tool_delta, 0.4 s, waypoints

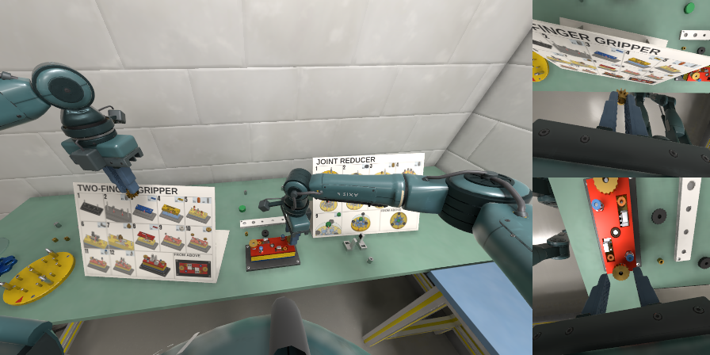R 78 486 328, 0 100 0, -21 0 98, 37. L -316 267 306, 0 100 0, 100 0 -9, 12. Base. Head 5 38. Camera 596, 0 62 79, 100 0 0

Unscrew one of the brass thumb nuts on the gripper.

R499500513499501512500 L500500500500500500488 B500500500
